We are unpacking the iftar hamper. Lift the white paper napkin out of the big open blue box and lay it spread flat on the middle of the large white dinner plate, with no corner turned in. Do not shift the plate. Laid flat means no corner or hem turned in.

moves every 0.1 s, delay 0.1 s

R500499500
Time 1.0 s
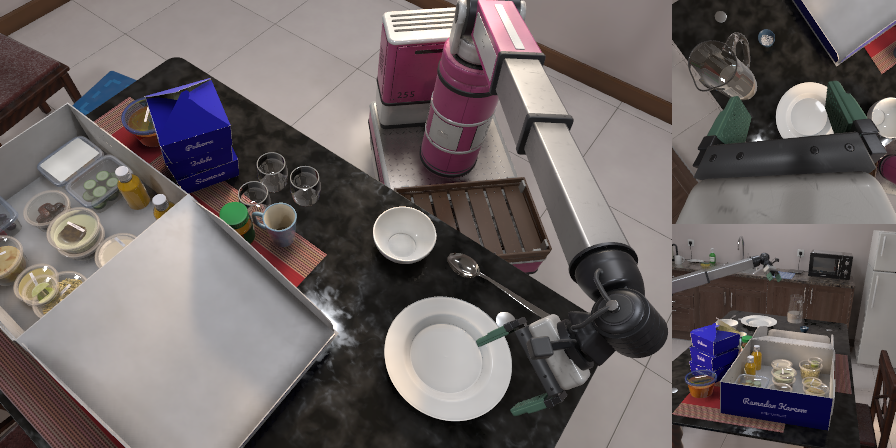C558 R562690299429568484461481590094e597663331

R495499504498502500500
R487499510496505499500
R477499516493508497500
R469499521490511495500
R463500526486514493500
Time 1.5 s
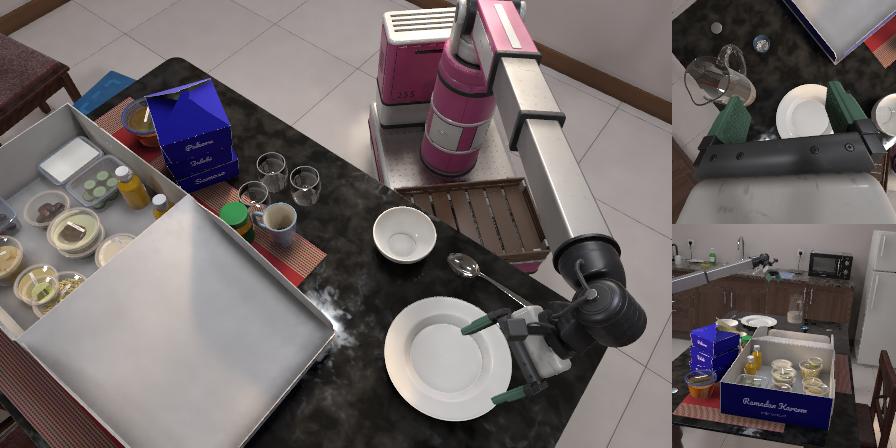C558 R552690305430569485471491595094e588662337

R459500529483516491500
R457500530481518489500
R456500530480519487500
R457500530479520485500
R457500530478521483500
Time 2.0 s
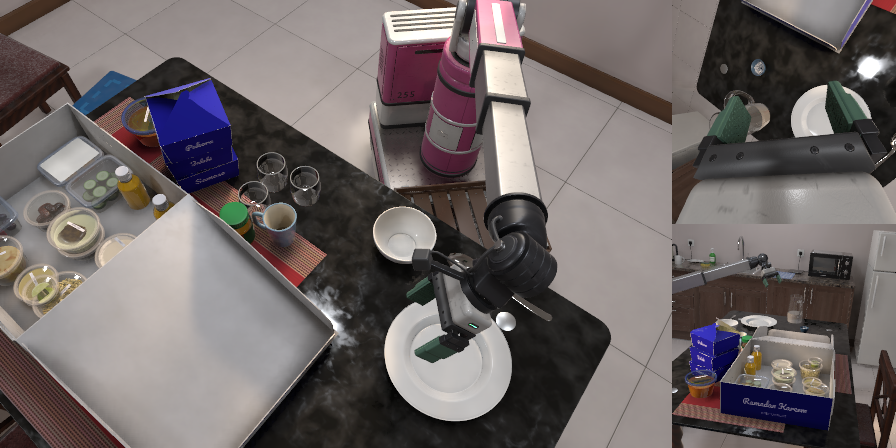C558 R527691322443579480512533594094e563659354

R457500530477522482500
R458501529476523480500
R458501529477525479500
R458500529477526477500
R458499529477527476500
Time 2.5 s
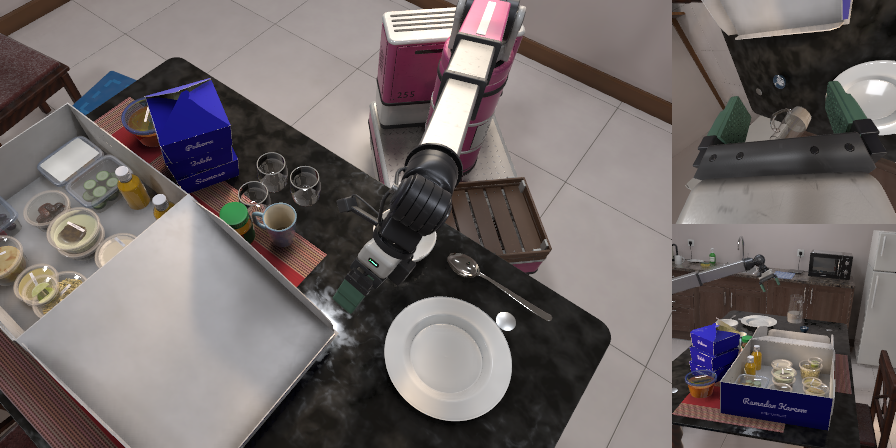C558 R505692337462586467561551561094e533657375

R458499529478528475500
R458499529479529474500
R458499529480529474500
R457500529481530473500
R457500529482530472500
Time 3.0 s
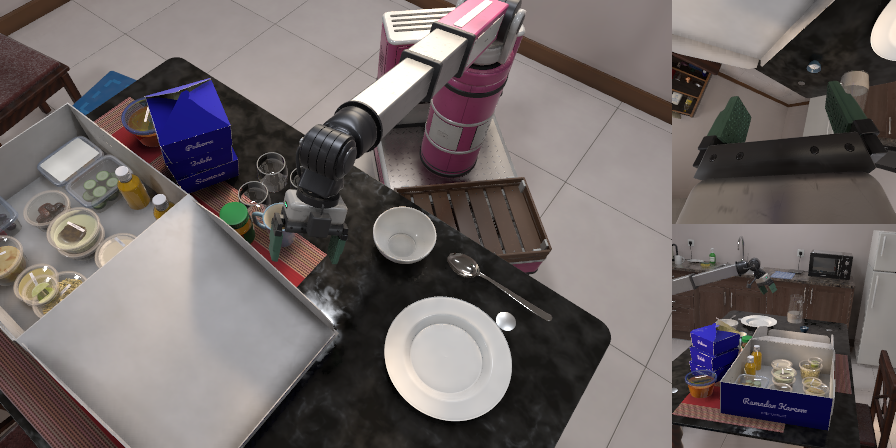C558 R482692352481584449598522499094e503658398

R457499529483530472500
R457499529484531472500
R456500529486531471500
R456500529488530472500
R456500530489530473500
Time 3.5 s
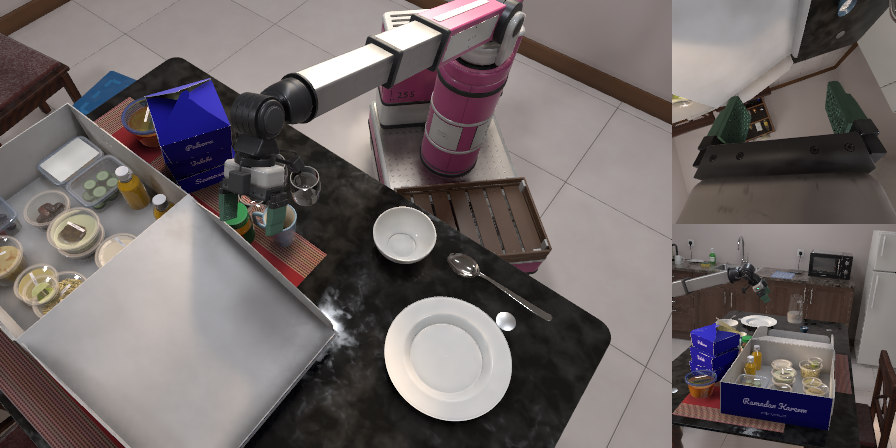C558 R455692370490574433572460444094e478663419

R456500530490530474500
R456501530492529475500
R456502530494529476500
R455502531495529477500
R455501531495529478500
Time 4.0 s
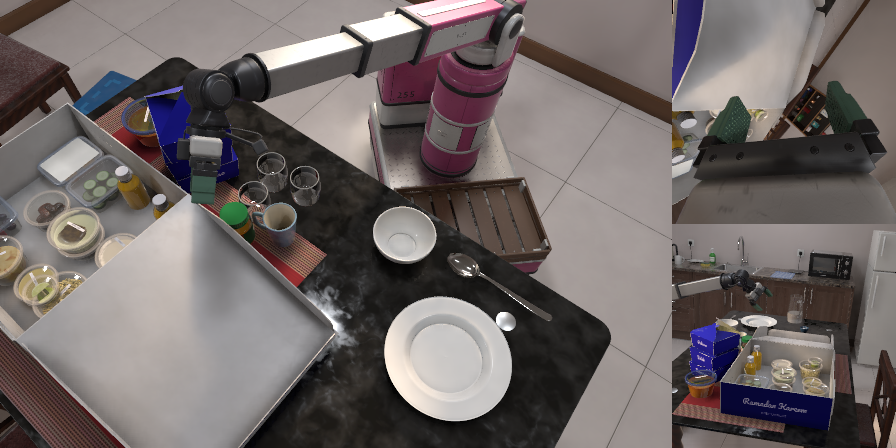C558 R433694385486571431515432428094e457666435

R455501530495529478500
R456502530494529478500
R456503531494528479500
R456503531494528480500
R455503531493528480500
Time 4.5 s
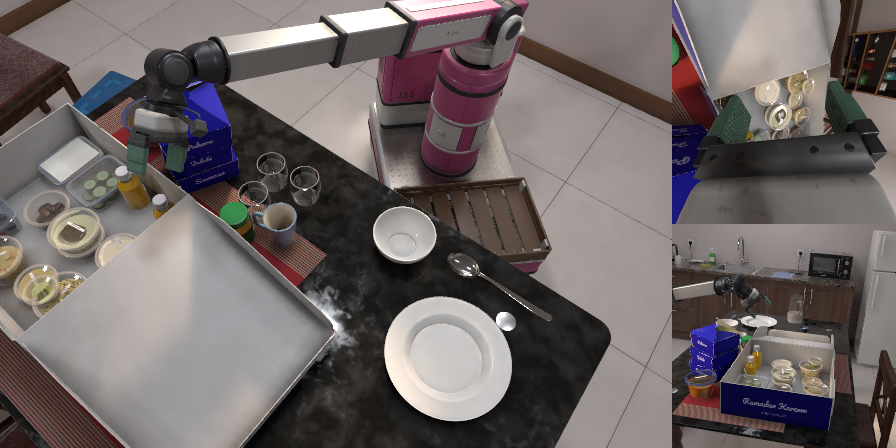C558 R408696401478571433451432445094e438667449

R456504530493527480486
R456504530493526481500
R456504531492525482471
R456505531492525483500
R456506530493524483486
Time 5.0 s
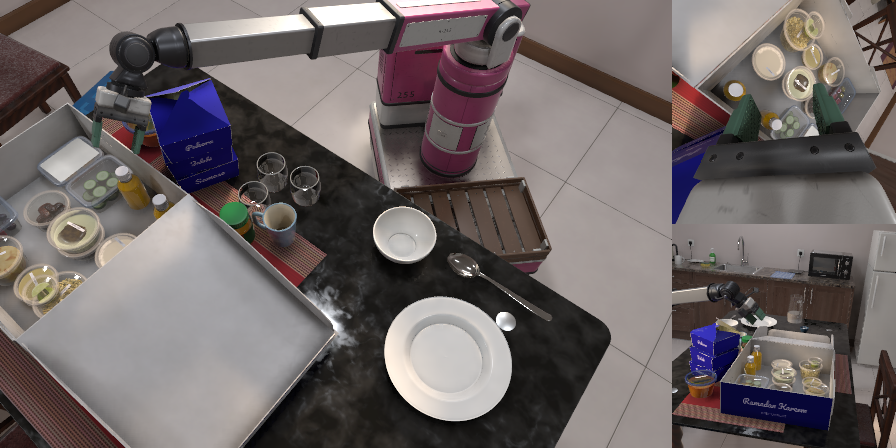C558 R383699418471570435413453488065e418670462

R456506530493523483500
R456507530494523484485
R456509531495522485500
R457510531495521486486
R457511530495520487500
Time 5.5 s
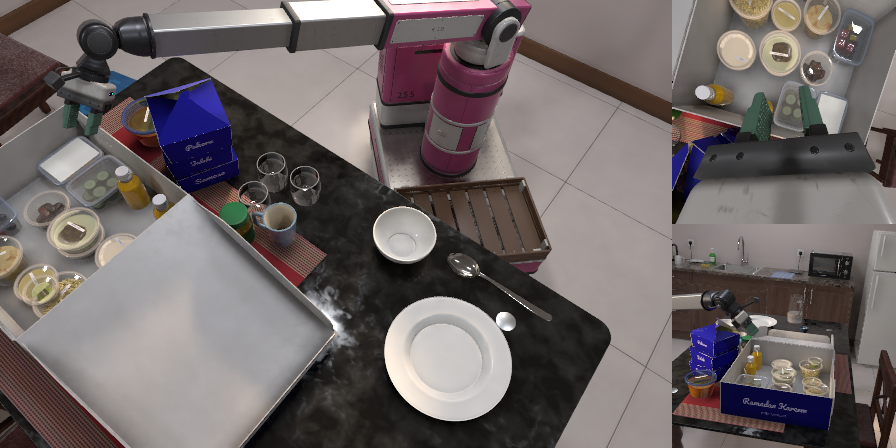C558 R358704434467573440406482530022e397673474

R457512530495519488500
R458515529496516491500
R459518529499512494500
R461522527500508496500
R462525527501506498500
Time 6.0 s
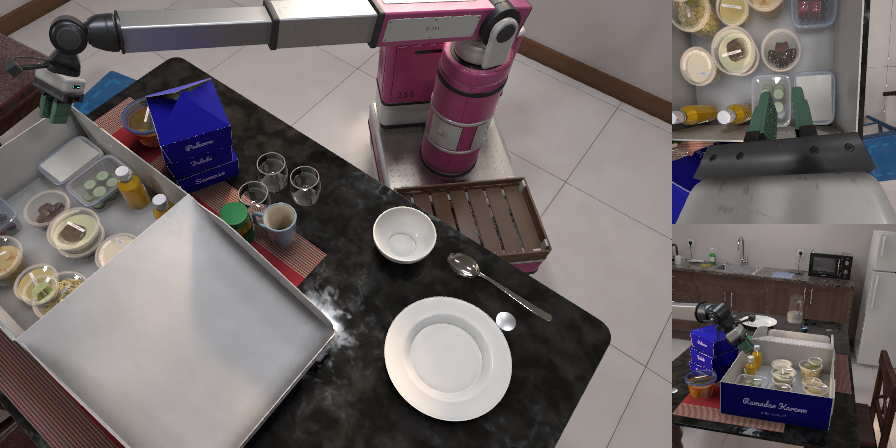C558 R335714450463576446416499555022e376681486

R469529523501504499500
R476531517501503499500
R485528511
R492525506500502500500
R497519503
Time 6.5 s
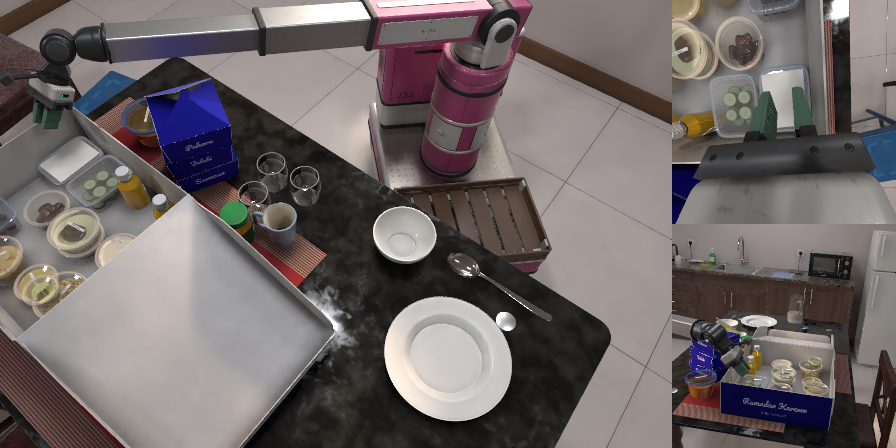C558 R323731459462577448419500559022e365695492

R499513501500501500500
R500507500
hold
hold
hold
hold
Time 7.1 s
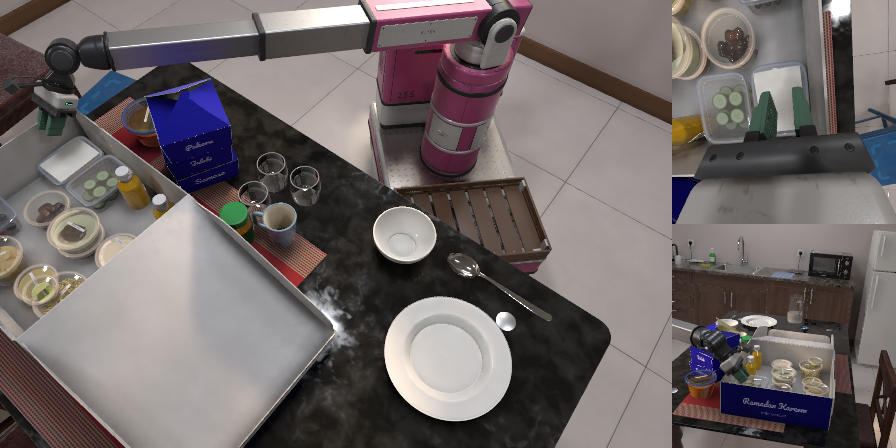C558 R322735459462577448420500560022e365699493

hold
R502497499
R502496499
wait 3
R499504488
R498510477
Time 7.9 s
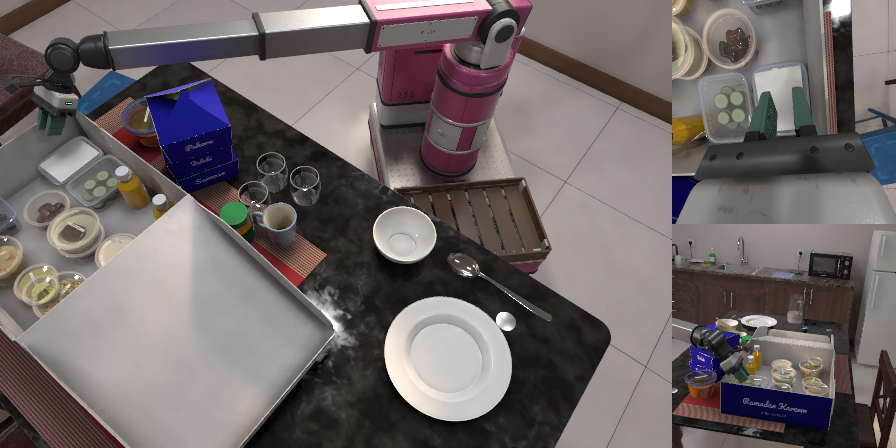C558 R322735457462577448420500560022e365699491

R495518475
R493523479
R491524483
R491523486
R493519489
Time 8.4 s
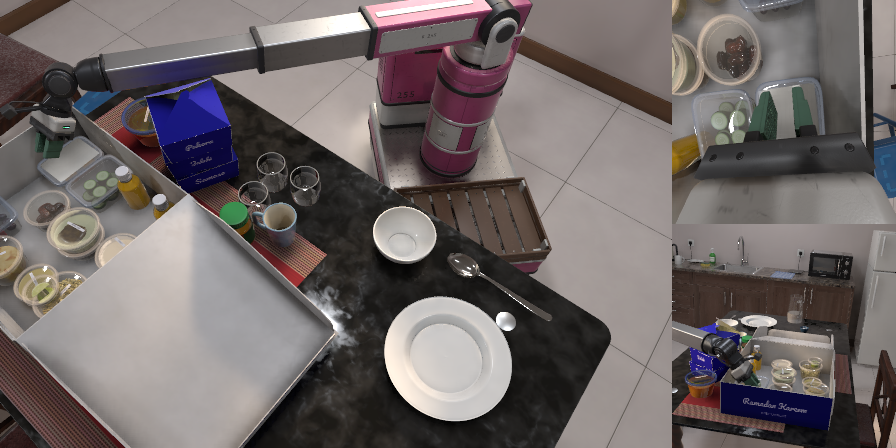C558 R318748447462577449420500560022e360711481

R496515492
R499511496
R500507499
R501504500
R501502500
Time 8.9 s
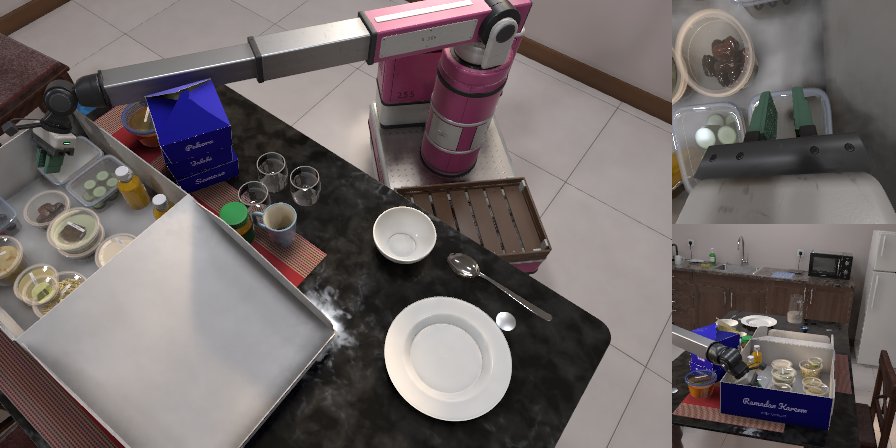C558 R317754444462577448420500560022e359717479

hold
hold
R501500499500500500494
R501501499500500500490
hold
R500501500501499500495
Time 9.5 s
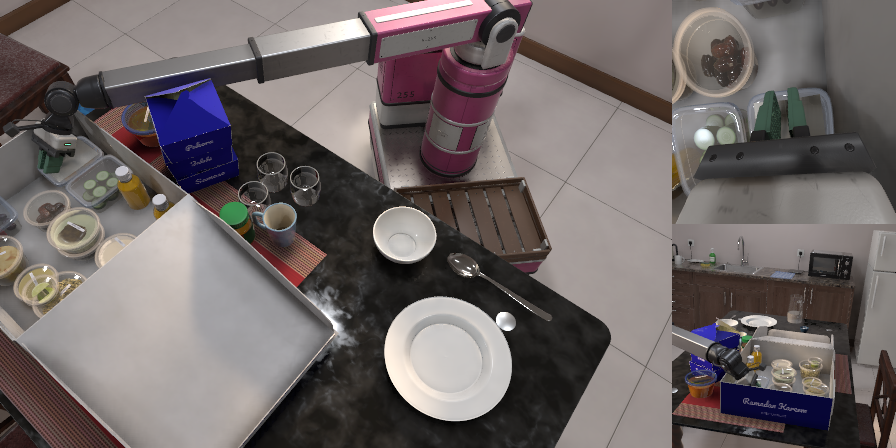C558 R317754444461576448420500560013e359717479

hold
R501501500500499500495
hold
hold
hold
R501501500501499499500
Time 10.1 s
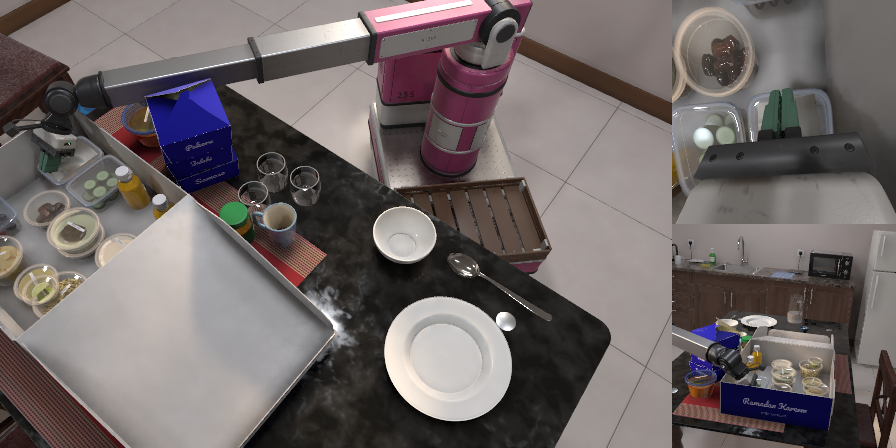C558 R317754444462576447419500559002e359717479

hold
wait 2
R501500500
R501497500
R501492500
R501486500
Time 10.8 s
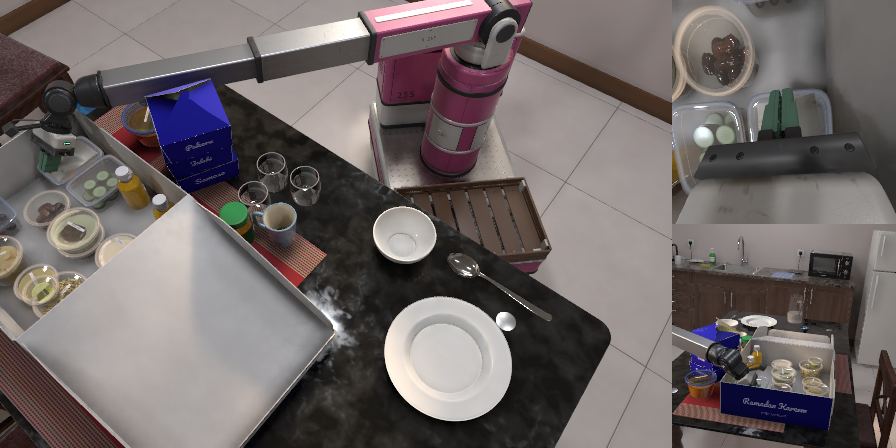C558 R317753444463577448419500558002e358716479

R501480500
R501477500
R501474499500499501500
R501474499
R501476500500500500500
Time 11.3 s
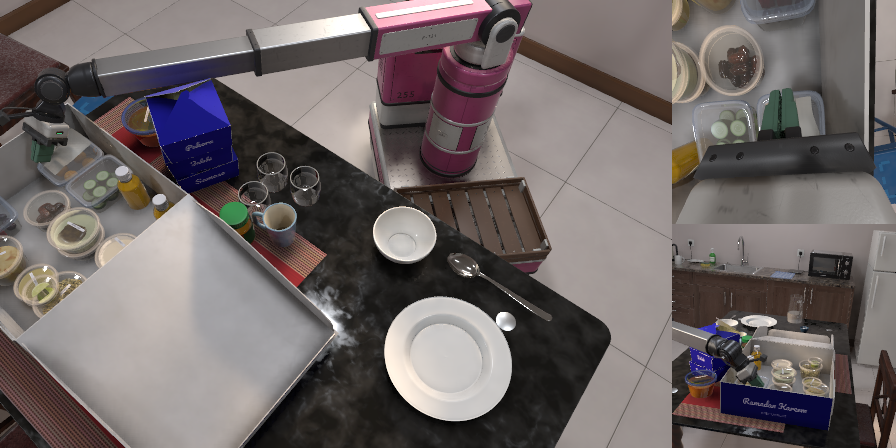C558 R317742444463576447418500557002e358705479

R501481500
R501485499
R501491499
hold
hold
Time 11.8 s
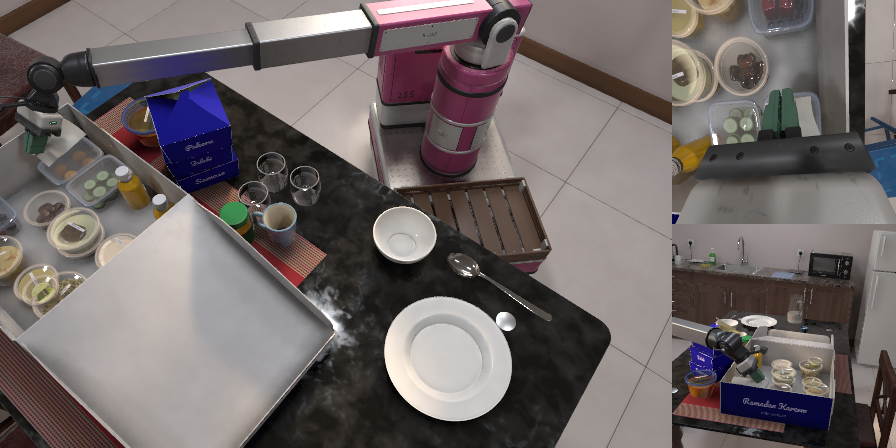C558 R317736444463577448418500558002e358700479

R501487499
R502475499
R506465498
R510459495
R518454490500499500500
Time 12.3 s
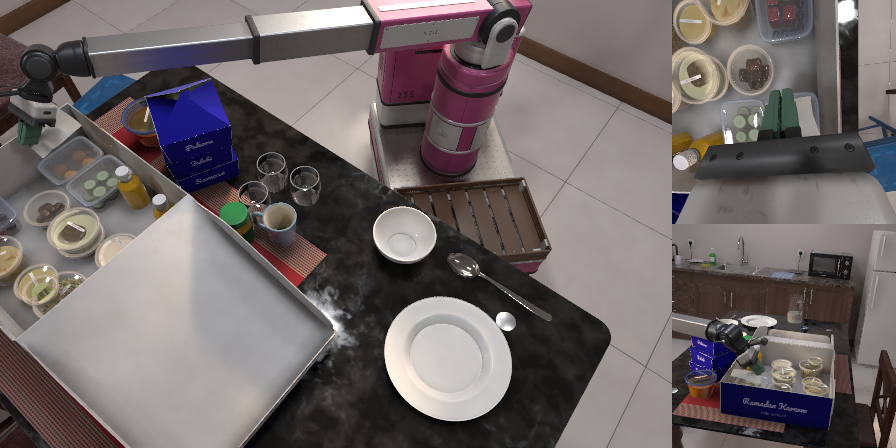C558 R319723443463577447418500558002e360688478

R527455485499498501500
R536461481499497501500
R542469478499497501500
R546475475499496501500
R548480475499496501500
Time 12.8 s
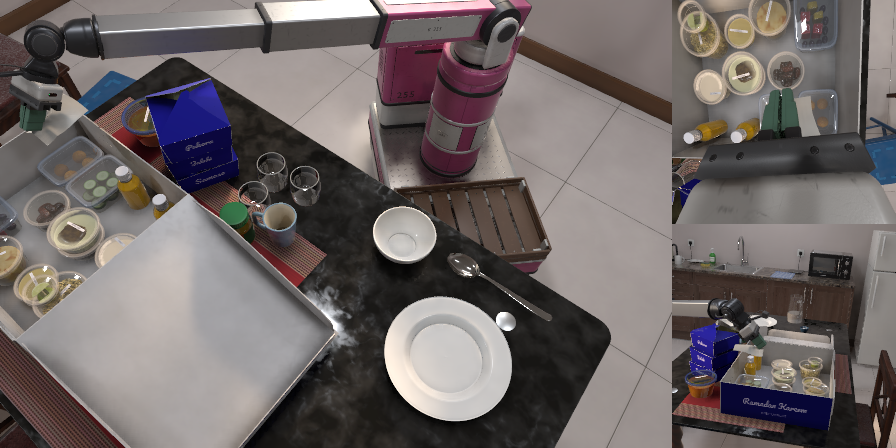C558 R338704433465575445415500553002e378672471

R548485474498496501500
R549487473498496501500
R550489474498495500500
R551492473499495500500
R550494473499495501500
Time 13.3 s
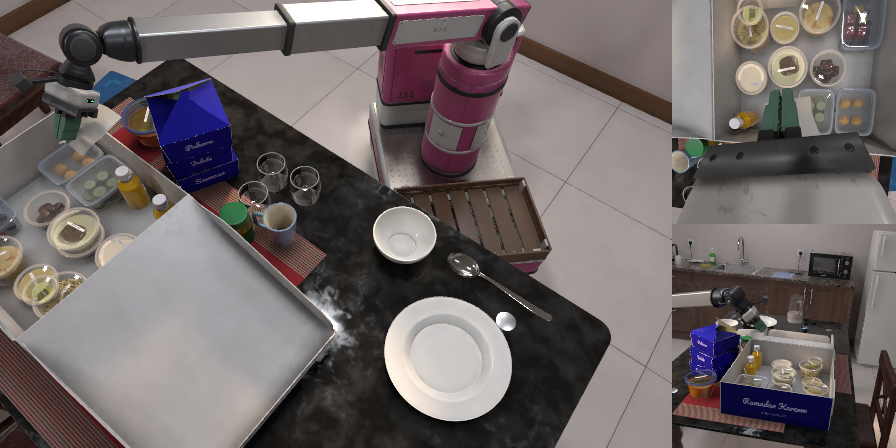C558 R364698419469573440411500546002e401668461

R551495472499495501500
R550496474499495500500
R551497473499495500500
R551498473499495500500
R551498473499495500500
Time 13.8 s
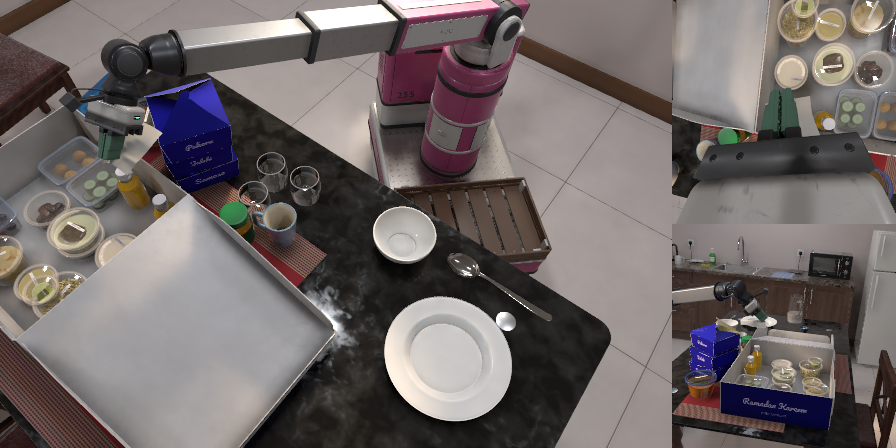C558 R392697405474572436408500538002e425668450

R551499473500495500500
R550501474500495500500
R550502474500494500500
R551502473500494500500
R551502473500494500500
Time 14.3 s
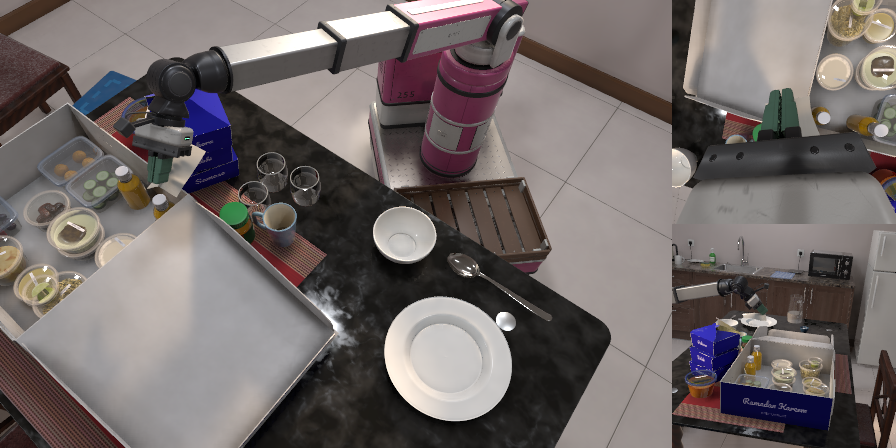C558 R419698391480572434404500529002e447669439

R551503473500494500500
R551503474500494500500
R551504474500494500500
R551504474500494500500
R551505474500494500500
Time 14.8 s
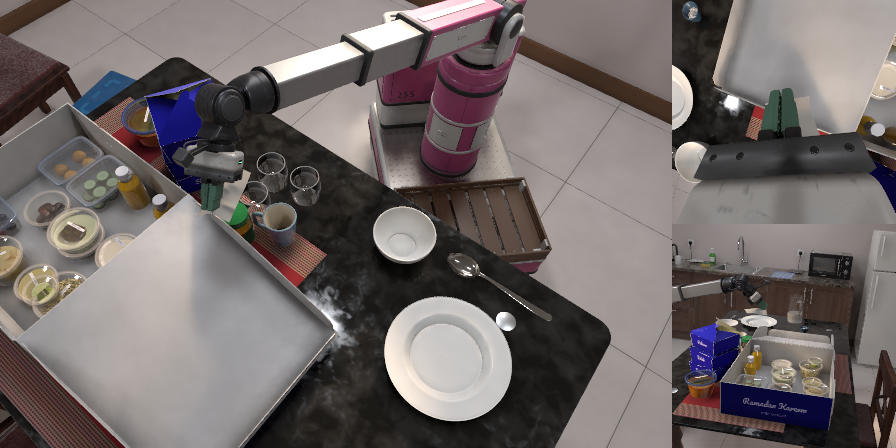C558 R446701377487572432402500519002e470672428

R550506474500494499500
R550506474499494499500
R550506473499493500500
R551507474500493500500
R550508474500494500500
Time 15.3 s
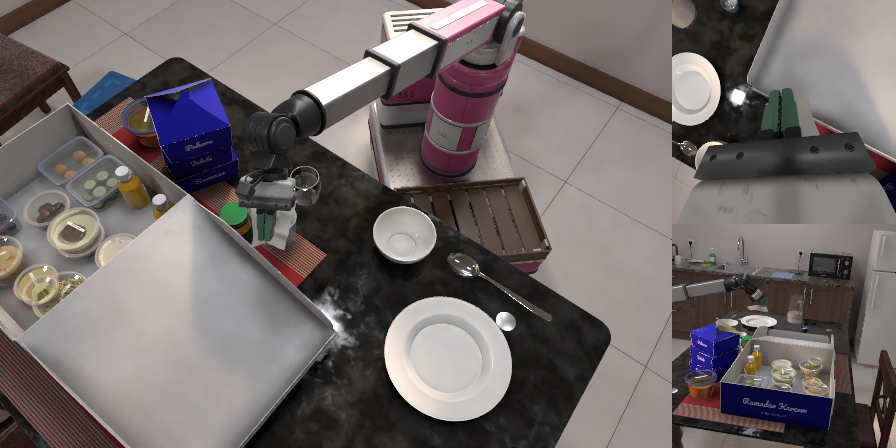C558 R473705363495572431400500507002e490676416

R550508474500494500500
R550509474500494500500
R550510475500493500500
R550511475501493500500
R549512475501494500500
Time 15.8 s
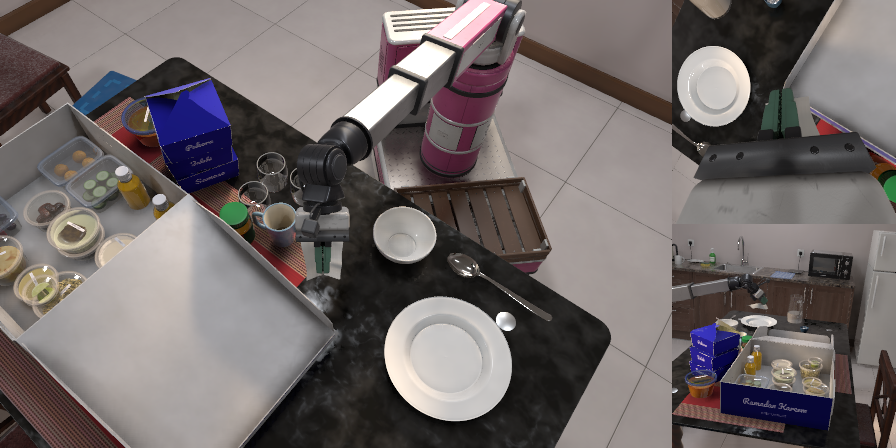C558 R500711349503572431400500496002e511681404

R549513475501494500500
R549514475501494500500
R548515475501494500500
R548516475502494499500
R547518476502494499500
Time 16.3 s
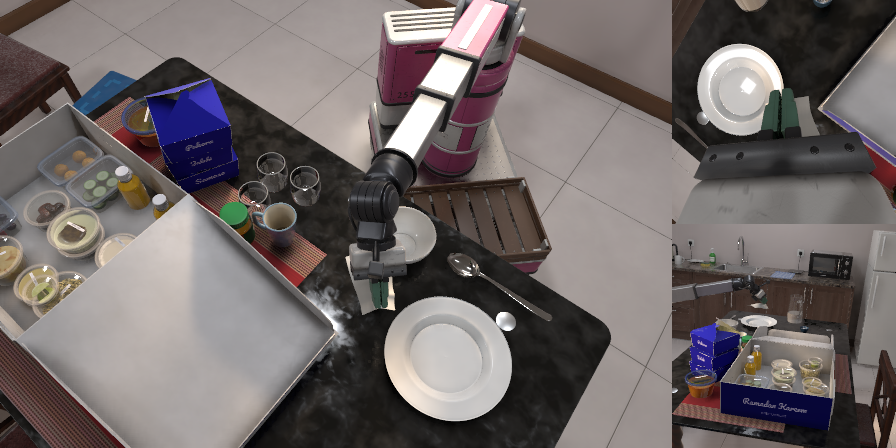C558 R526720336510574434401500485002e531688391

R547520476501494500500
R546522477501494501500
R544525478502494500500
R542529478502495500500
R540531479501495500500
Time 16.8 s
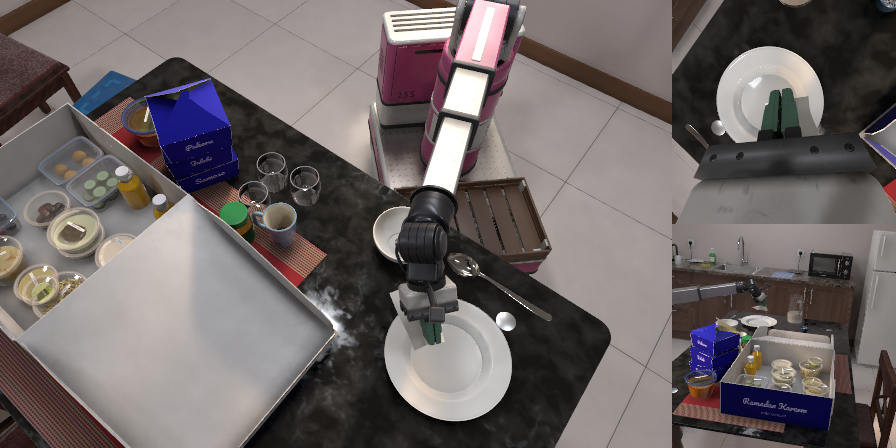C558 R551733324516576437403500475002e550699378

R533533484500496500500
R525531488500497500500
R517527491501498500500
R512522494
R507517497500499500500
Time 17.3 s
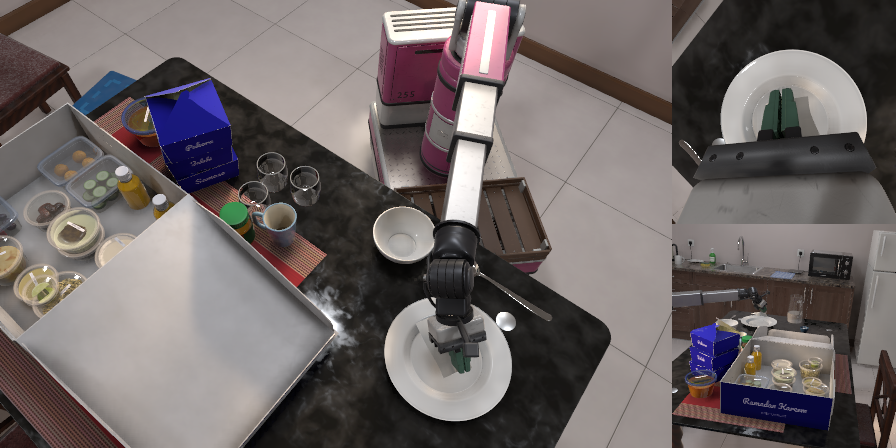C558 R564749317519577439404500470002e560713372

R504511498
R502505499
hold
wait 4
R499500500
hold
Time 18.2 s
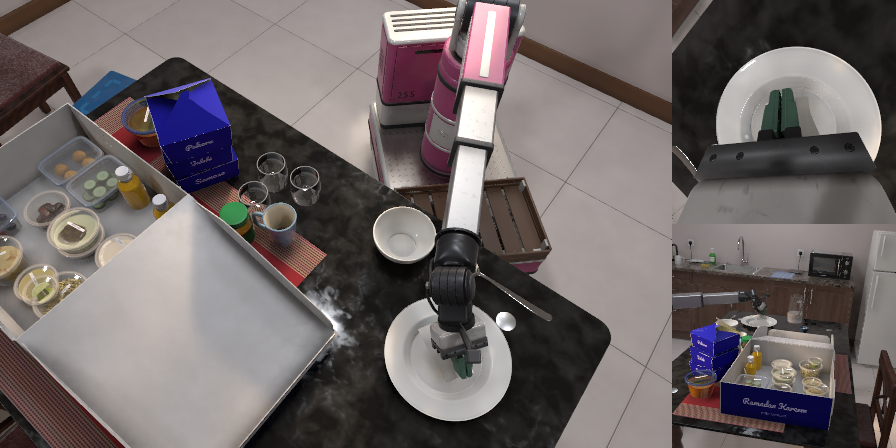C558 R565753317519577439405500470002e561716371

hold
hold
R500506499
R501514498
R501518497
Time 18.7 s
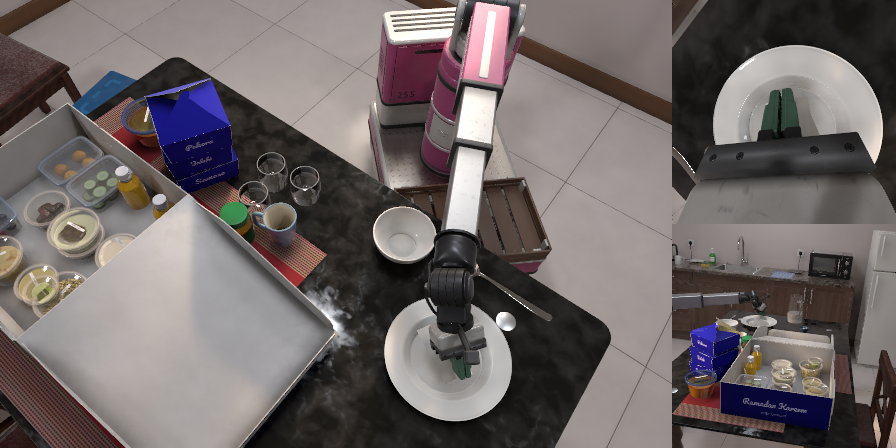C558 R564756317519577439405500470002e561719371

R501519497
R501518498
R501516499
R501512499
R500507500
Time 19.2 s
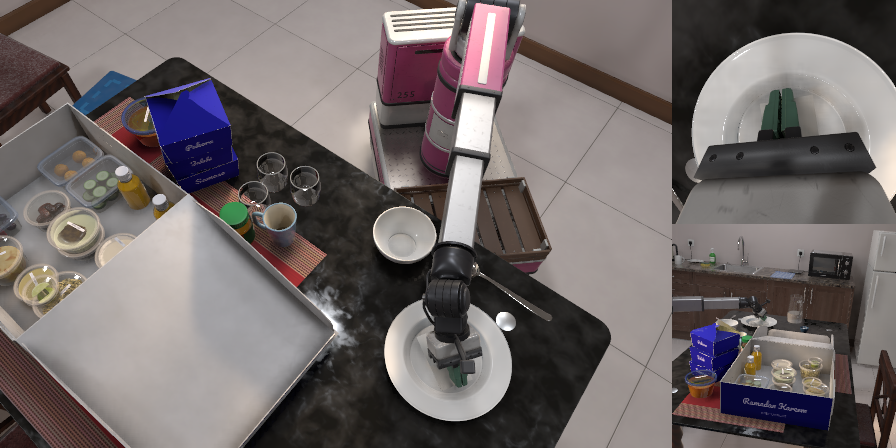C558 R565765316519577439405500470002e561728370

R500504500
R500503500
hold
R500502500500499500515
R501502500500499500507
R501502500500499500513
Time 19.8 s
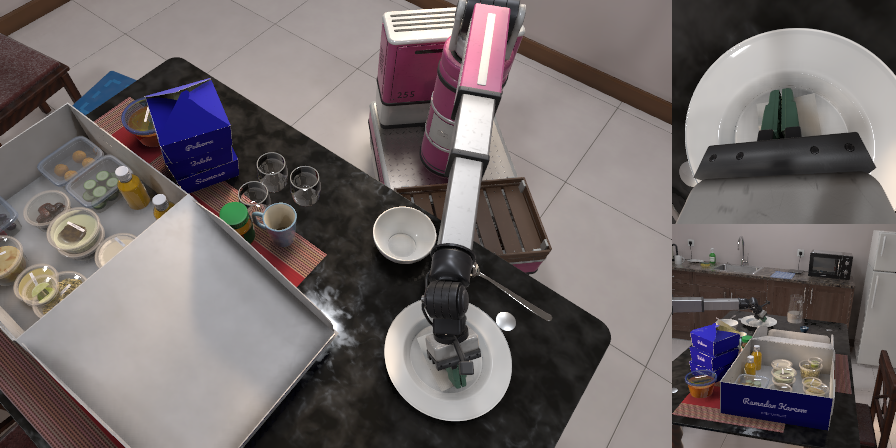C558 R565766316520576438405500469004e561729370

hold
R500502499501500500508
hold
R500502500500499500505
hold
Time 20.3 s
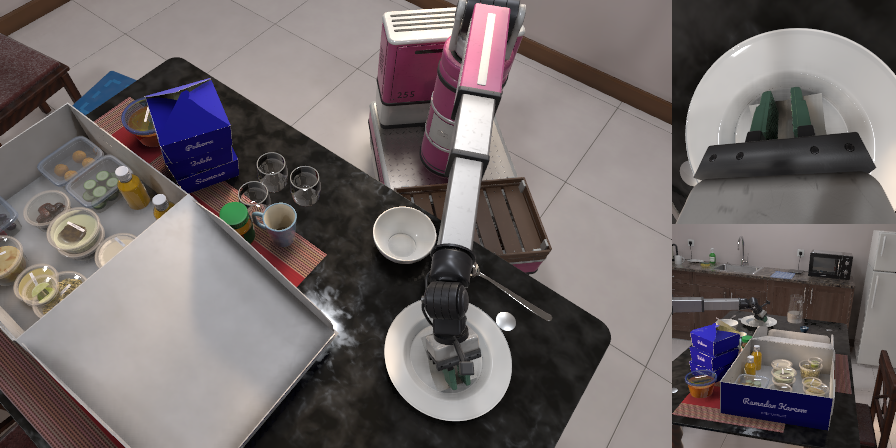C558 R565766316521576439405500468024e560729370

hold
hold
R500498499
R500492500
R500481500
R500470501500500500525
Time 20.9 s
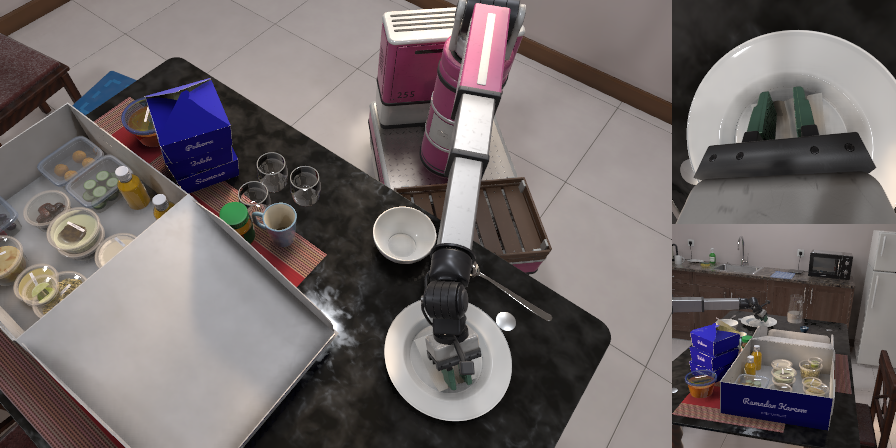C558 R565763316521576439405500468024e560725370

R499461504499500500500
R497456509499500500540
R495456516499500500524
R493461522499500500528
R492470525499500499500
